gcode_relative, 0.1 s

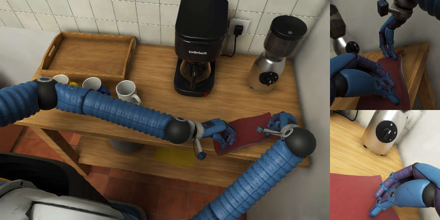R 512 -701 870, 21 13 -97, 92 -36 15, 18, tips 14 23 144, 23 56 142, 6 56 142, -11 57 138. L 422 -536 871, -5 -52 -85, -69 64 -34, 14, tips 15 -27 144, 23 -56 142, 6 -57 142, -10 -57 138. Camera 29 -385 1667, 53 11 -84, 17 -99 -2

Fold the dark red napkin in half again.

T1 G91 G1 X0.1 Y0.2 Z0.3 A0.0 B0.0 C0.0 S16.0
T1 M100 (thumb) 0.6 1.9 0.1
T2 G91 G1 X0.0 Y0.0 Z0.0 A0.0 B0.0 C0.0 S19.2
T2 M100 (thumb) 0.7 1.2 0.8
